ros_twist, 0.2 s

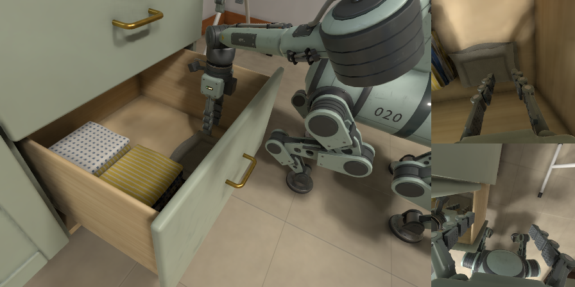R 551 73 345, 0 0 -100, 0 -100 0, 116. L 468 284 98, 0 1 -100, 2 -100 -1, 40. Camera 236 795 545, 28 -67 -68, -88 -47 10

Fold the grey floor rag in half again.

right_twist: {linear: {x: 0.000, y: 0.000, z: 0.000}, angular: {x: 0.00, y: 0.00, z: 0.00}}
right_gripper: {position: 0.116}
left_twist: {linear: {x: -0.004, y: -0.050, z: -0.053}, angular: {x: 0.16, y: 0.01, z: -0.06}}
left_gripper: {position: 0.040}
